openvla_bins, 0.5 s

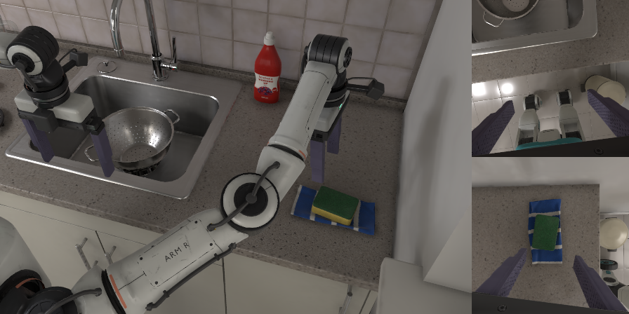R 190 10 929, 12 72 68, -47 64 -61, 82. L -318 9 884, 1 69 73, 95 21 -21, 128. Camera 1760, -1 -69 -73

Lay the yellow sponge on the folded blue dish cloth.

done
